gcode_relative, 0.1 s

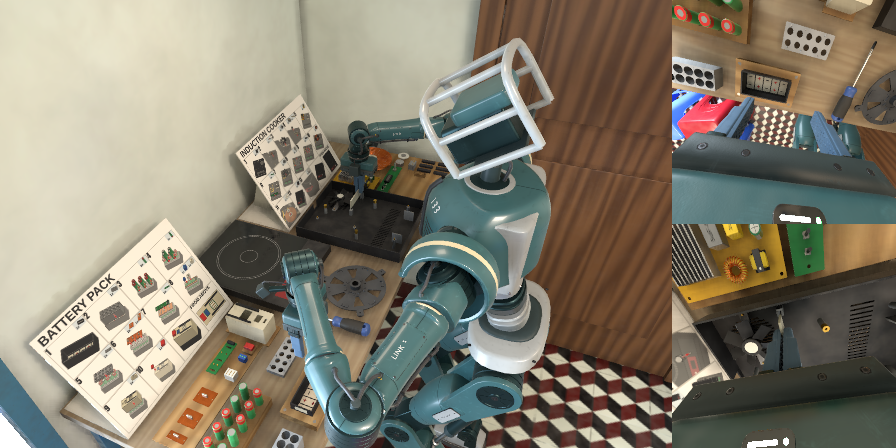R 472 -363 866, 0 0 -100, -100 0 0, 2. L 312 312 970, 0 -1 -100, 1 -100 1, 80. Base. Camera -62 909 1856, 34 -69 -64, -91 -41 -4

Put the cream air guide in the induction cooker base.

T1 G91 G1 X0.0 Y0.0 Z0.0 A0.0 B0.0 C0.0 S0.0
